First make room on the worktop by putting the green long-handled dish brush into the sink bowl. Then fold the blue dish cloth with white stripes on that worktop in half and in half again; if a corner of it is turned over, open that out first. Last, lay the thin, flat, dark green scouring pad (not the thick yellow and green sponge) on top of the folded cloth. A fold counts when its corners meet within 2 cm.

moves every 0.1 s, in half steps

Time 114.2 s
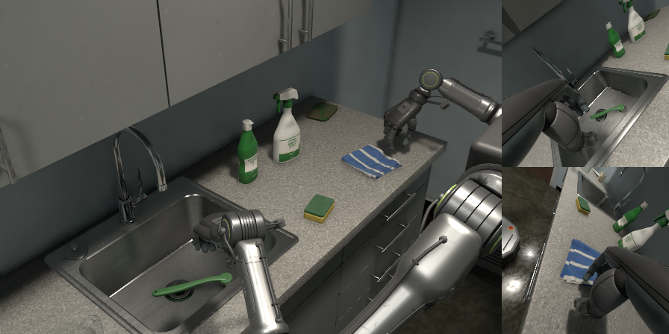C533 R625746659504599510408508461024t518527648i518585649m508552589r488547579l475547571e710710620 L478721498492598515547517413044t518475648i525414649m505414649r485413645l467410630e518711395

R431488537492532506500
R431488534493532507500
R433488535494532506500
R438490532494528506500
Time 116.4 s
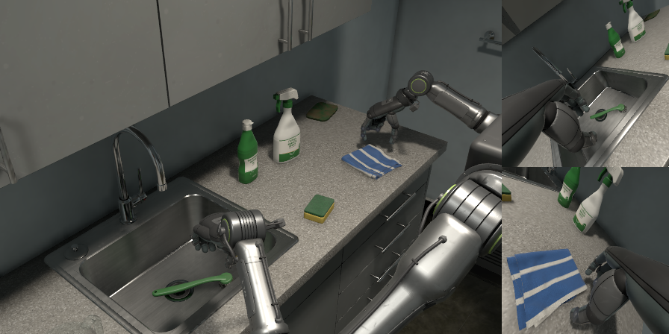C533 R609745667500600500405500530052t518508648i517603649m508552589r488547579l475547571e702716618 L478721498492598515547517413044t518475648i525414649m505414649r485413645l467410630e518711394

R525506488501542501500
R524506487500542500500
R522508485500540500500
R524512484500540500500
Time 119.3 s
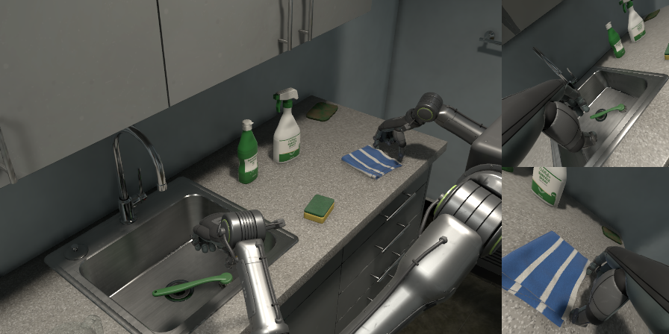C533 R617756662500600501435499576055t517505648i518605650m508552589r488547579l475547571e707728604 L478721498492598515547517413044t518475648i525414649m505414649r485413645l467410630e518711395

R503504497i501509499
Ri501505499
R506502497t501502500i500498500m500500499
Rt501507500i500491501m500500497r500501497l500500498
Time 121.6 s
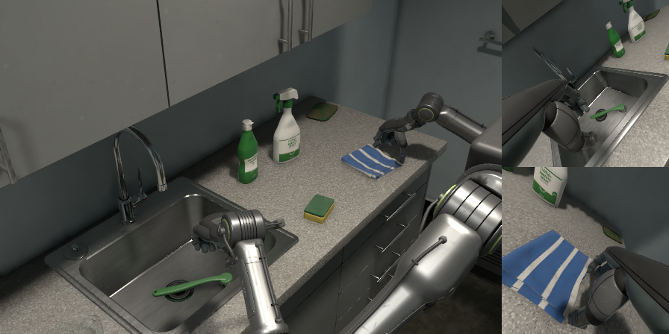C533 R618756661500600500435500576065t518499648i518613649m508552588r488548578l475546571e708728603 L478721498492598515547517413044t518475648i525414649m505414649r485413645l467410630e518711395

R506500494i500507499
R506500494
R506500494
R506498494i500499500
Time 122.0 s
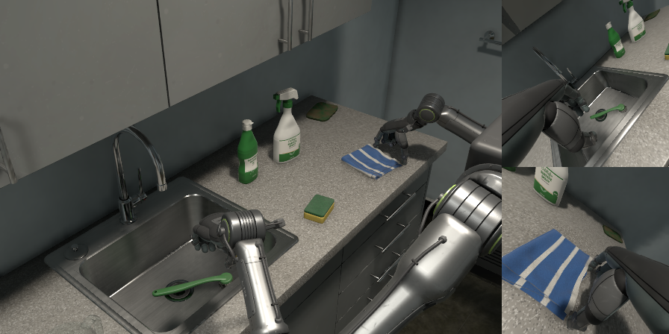C533 R619756660500600500435500576071t518496648i518618649m508552588r488548578l475546571e708728603 L478721498492598515547517413044t518475648i525414649m505414649r485413645l467410630e518711395

R504498496
hold
hold
R503486500503504503500
R504476501506506506500
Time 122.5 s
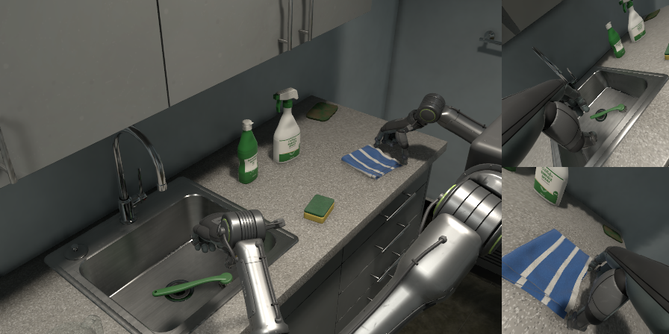C533 R619756660500600500435500576071t518496648i518616649m508552588r488548578l475546571e709728603 L478721498492598515547517413044t518475648i525414649m505414649r485413645l467410630e518711395

R506472506507512507500
R504476510509516506500
R500482517510522507500
R495486520511526508500
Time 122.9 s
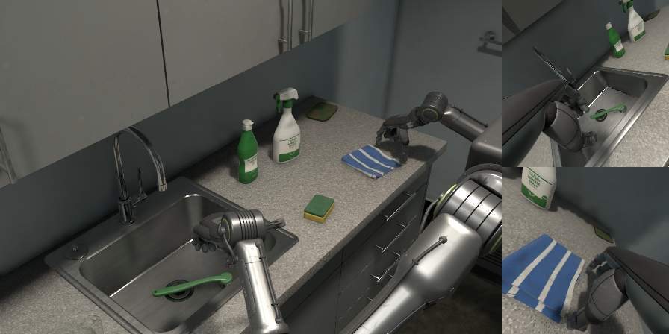C533 R620751662497600505442494581070t518496648i518616649m508552588r488548578l475546571e710728603 L478721498492598515547517413044t518475648i525414649m505414649r485413645l467410630e518711395

R496494518511526508500
R497498514511522505500
R499506510509514503500
R499512507504508501500
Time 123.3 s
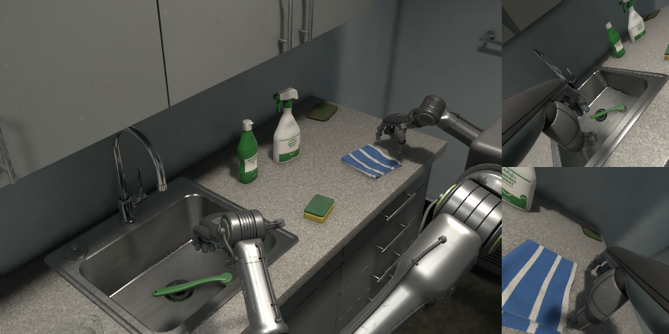C533 R618751665494599512454486588070t518496648i518616649m508552588r488548578l475546571e707731600 L478721498492598515547517413044t518475648i525414649m505414649r485413645l467410630e518711395

R501516504
R501516501
R503512500
R501504499
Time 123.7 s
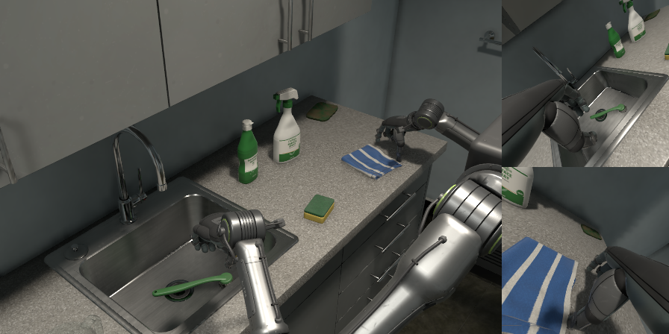C533 R618754666494599513456486589071t518496648i518616649m508552588r488548578l475546571e706733598 L478721498492598515547517413044t518475648i525414649m505414649r485413645l467410630e518711395

hold
hold
R506502497
R508502494
R511502491
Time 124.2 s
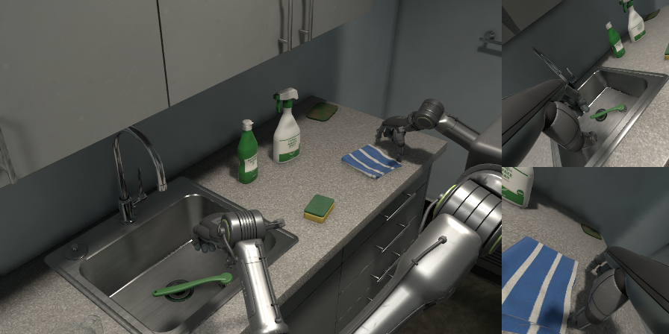C533 R619754666494599512456486589070t518497648i518616649m508552588r488548578l475546571e706733598 L478722498492598515547517413044t518475648i525414649m505414649r485413645l467410630e518711395

R513502490
R513502490
R511502491t500498500
R510502493
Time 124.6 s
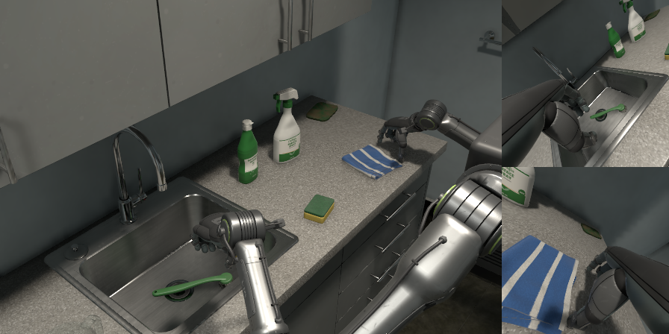C533 R620754664494599512456486589069t518497648i518616649m508552588r488548578l475546571e708733597 L478721498492598515547517413044t518475648i525414649m505414649r485413645l467410630e518711395

R507502496
hold
Rt499497499
hold
R504498499
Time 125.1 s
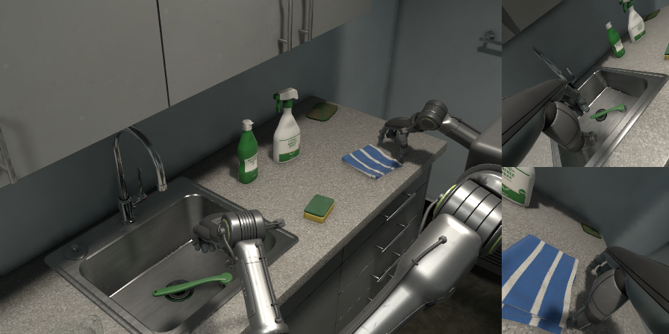C533 R620754664494599512456486589071t518496648i518616649m508552588r488548578l475546571e708733597 L478721498492598515547517413044t518475648i525414649m505414649r485413645l467410630e518711395

R504484499
R501468501
R497458509501496501500t500501500
R492458517500490500500
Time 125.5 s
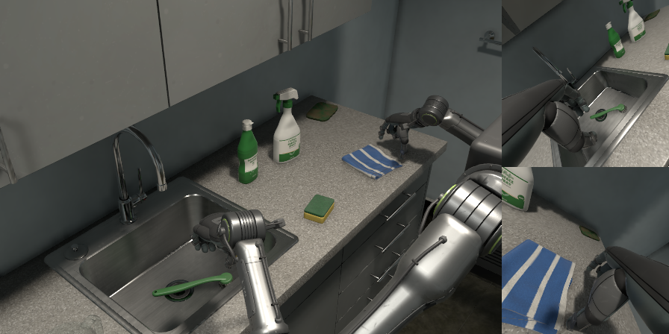C533 R620749665493599513455486588072t518495648i518616649m508552588r488548578l475546571e709731600 L478721498492598515547517413044t518475648i525414649m505414649r485413645l467410630e518711395

R484466531499478499500
R475470546497470497500
R470476557497464497500
R470478560497462500500
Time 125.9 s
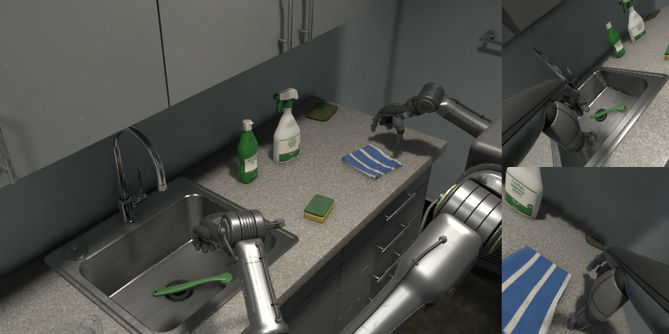C533 R616744673494599510439488579071t518496648i518616649m508552588r488548578l475546571e708723609 L478721498492598515547517413044t518475648i525414649m505414649r485413645l467410630e518711395

R473480554497466500500
R477482544499472501500
R484486531500480500500
R490492519500486500500
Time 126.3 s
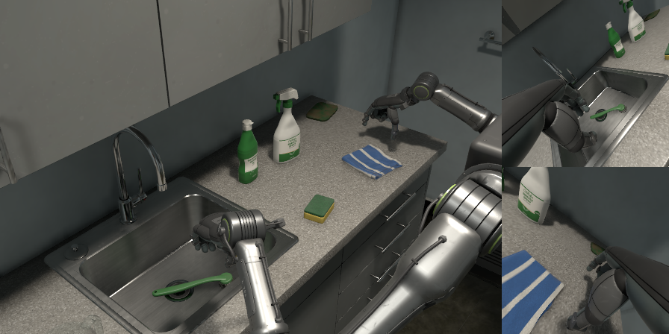C533 R611742680493599507427490568071t518496648i518616649m508552588r488548578l475546571e705717616 L478721498492598515547517413044t518475648i525414649m505414649r485413645l467410630e518711395

R496496510
hold
hold
hold
R503498500501494501500t500503500i500496500
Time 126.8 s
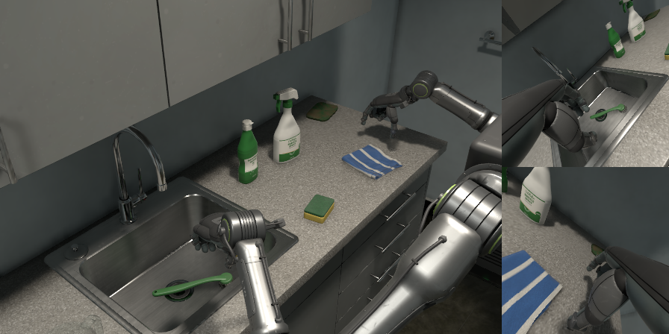C533 R611742681492599507426489566071t518496648i518616649m508552588r488548578l475546571e704716617 L478721498492598515547517413044t518475648i525414649m505414649r485413645l467410630e518711395

R503500503503488503500t500507500i500493500
R504502507503478506500t500510500i500490500
R506504511504470507500t500511500i500490500
R509506514504464510500t500511500i500489500
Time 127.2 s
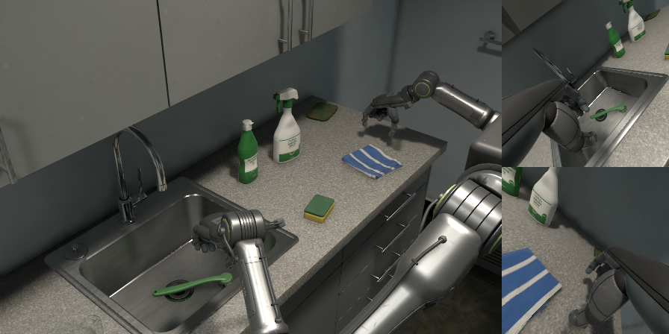C533 R611742683489599508419487557056t518505648i518606649m508552588r488548578l475546571e706714618 L478721498492598515547517413044t518475648i525414649m505414649r485413645l467410630e518711395

R507506515506460511500t500511500i500489500
R507506515506458511500t500511500i500489500
R507506515506458511500t500511500i500489500
R509504517506458511500t500510500i500489500
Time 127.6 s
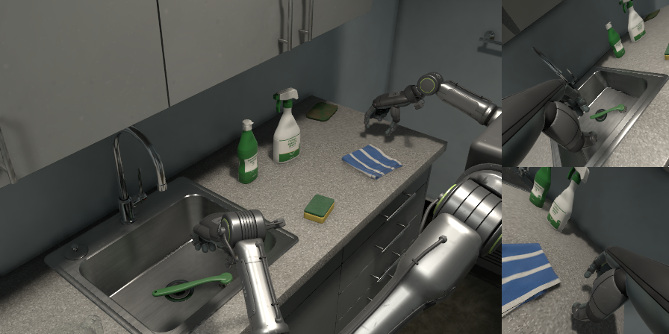C533 R612744685481598508408480534036t518519648i518592649m508552588r488548578l475546571e709711620 L478721498492598515547517413044t518475648i525414649m505414649r485413645l467410630e518711395

R507504518506460511500t500509500i500489500
R507504518507460510500t500509500i500491500
R506506517507458510500t500507500i500496500
R506506517507458510500t500502500i500497500
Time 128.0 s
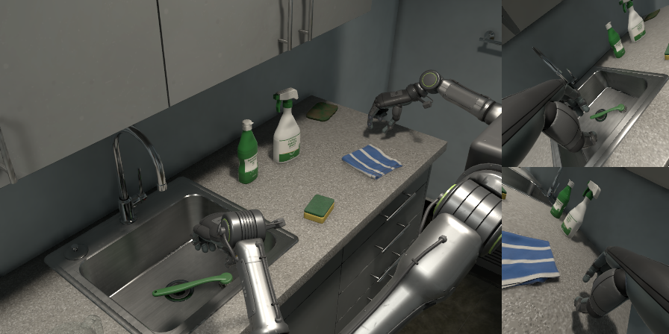C533 R613745689474596506404473509019t518529648i518581649m508552588r488548578l475546571e706708623 L478721498492598515547517413044t518475648i525414649m505414649r485413645l467410630e518711395

R506506517506458511500t500499500i500501500
R506506517506458511500t500502499i500496499r500500499l500500499
R506506517506458508500t500501500i499500500r500499500l500501500
R506506517506460508500i499500500
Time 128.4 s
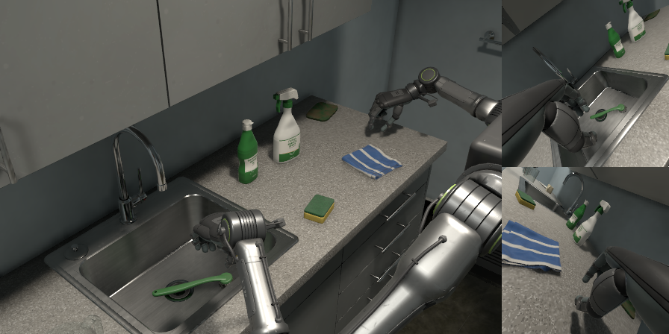C533 R613747692466594501407467483017t518531647i518579649m508552588r488548578l474546570e697704628 L478721498492598515547517413044t518475648i525414649m505414649r485413645l467410630e518711395

R506504517506460508500t500505499i500496499m500500499r500500499l501500499
R506502514506464508500t501511498i502489498m500500496r500500496l501500497
R503502511506470506500t500499500i500501500m500500501r500500501l501500500
R503502506503478503500t500501500i500499500m500500501r500500501l500500501
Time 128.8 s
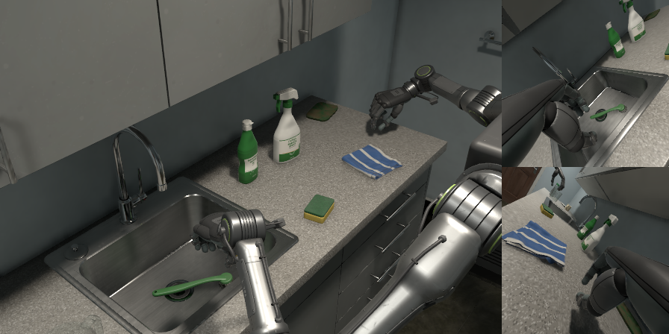C533 R614748695461592497415463464008t518537646i519574648m508552585r488548576l475547569e682696634 L478721498492599515547517413044t518475648i525414649m505414649r485413645l467410630e518711394

R501500501503484500500t500494502i499506502
Rt500497501m500500501r500501501l500500501
R503496497501496499500
Rt500499500
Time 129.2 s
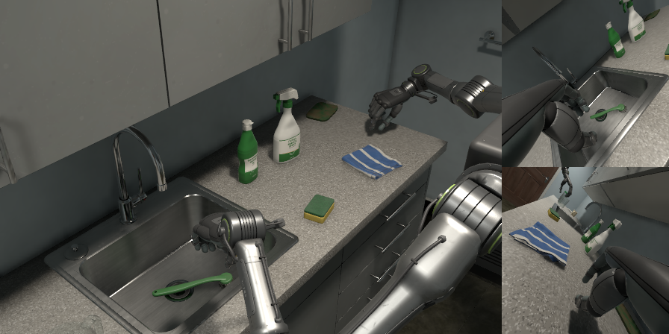C533 R614748696460592495419462456016t518532648i518579649m508552588r489548578l475547571e674690637 L478721498492599515547517413044t518475648i525414649m505414649r485413645l467410630e518711394

hold
hold
hold
hold
R501496493
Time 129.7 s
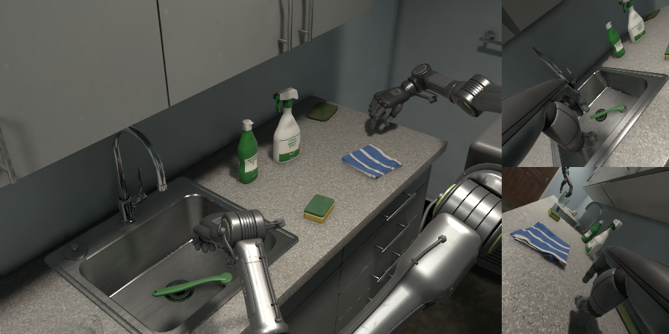C533 R614748696461592495419463456016t518532648i518579650m508552588r489548579l475547571e674689637 L478721498492599515547517413044t518475648i525414649m505414649r485413645l467410630e518711394

R501494493
hold
hold
hold
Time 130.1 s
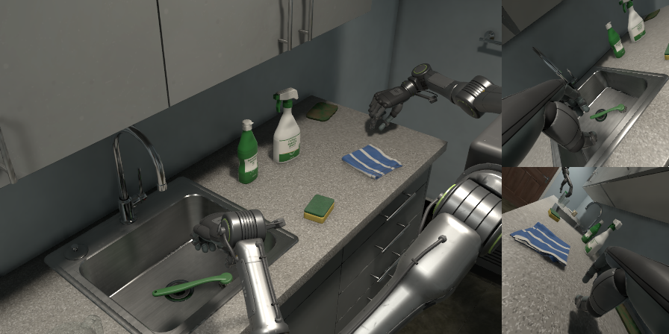C533 R614748696461592495419463456016t518532648i518579650m508552588r489548579l475547571e675690636 L478721498492598515547517413044t518475648i525414649m505414649r485413645l467410630e518711394

R500496480t500498500i500502500
R497496466501498499500t500494500i500506500
R496496452t500491500i500509499
R495494448500496500500t500489500i500511500
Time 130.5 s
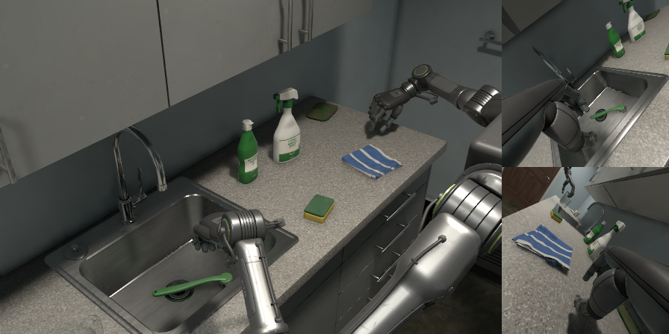C533 R613748691462592495418464455026t518525648i518586649m508552588r489548579l475547571e682696633 L478721498492598515547517413044t518475648i525414649m505414649r485413645l467410630e518711394

R495496445500496500500t500489500i500511500
R493496446t500489500i500511500
R495496448500496500500t500489500i500511500
R495496448t500491500i500509500
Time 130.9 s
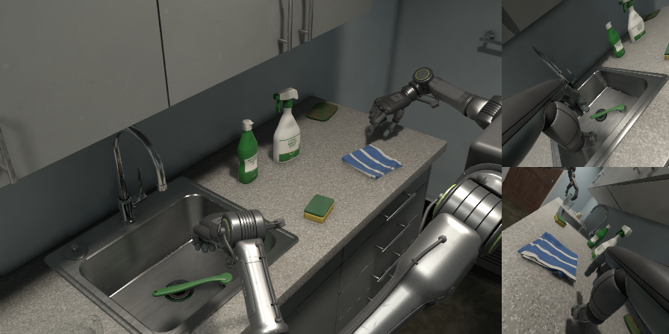C533 R612747681463593495419465453047t518512648i518600649m508552588r489548579l475547571e691704629 L478721498492599515547517413044t518475648i525414649m505414649r485413645l467410630e518711394

R495496448500496500500
R495496448
R495494448500496500500
R495496448500496500500
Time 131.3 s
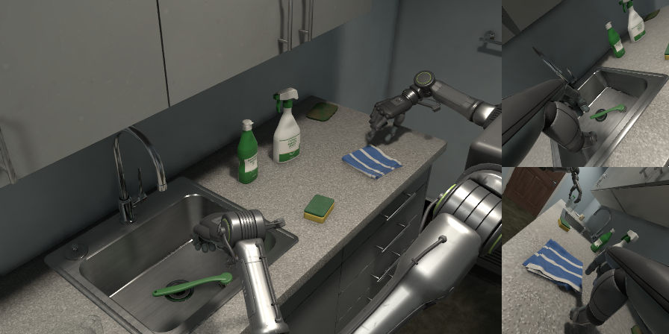C533 R611747673464593494420466451052t518508648i518604649m508552588r489548579l475547571e697708625 L478721498492598515547517413044t518475648i525414649m505414649r485413645l467410630e518711394

R495500451500496500500
R492506456
R491512463500498500500
R490516470
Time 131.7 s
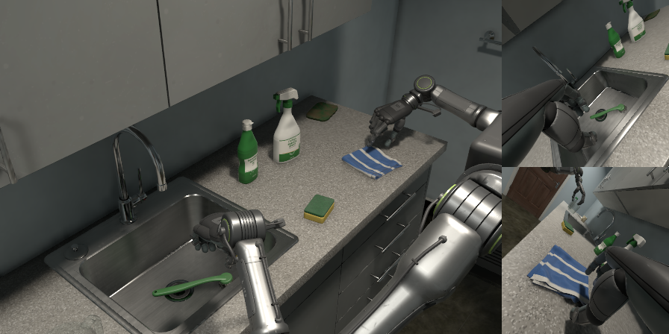C533 R609748665464593494421466450052t518508648i518604649m508552588r489548579l475547571e700712622 L478721498492598515547517413044t518475648i525414649m505414649r485413645l467410630e518711395

R493520476
R491518480
R496512487
hold
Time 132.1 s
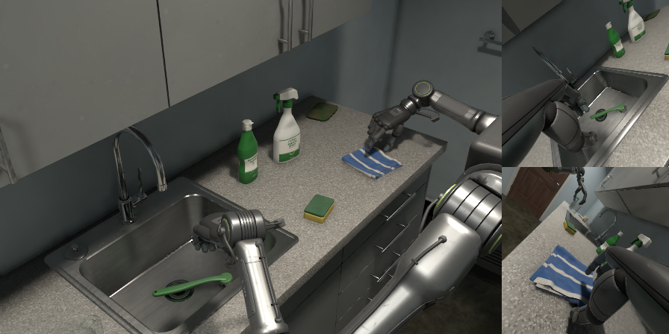C533 R608751662464593494421466449052t518508648i518604649m508552588r489548579l475547571e699714619 L478721498492598515547517413044t518475648i525414649m505414649r485413645l467410630e518711395

hold
hold
R496500493
R491500489
R487498485t501500500
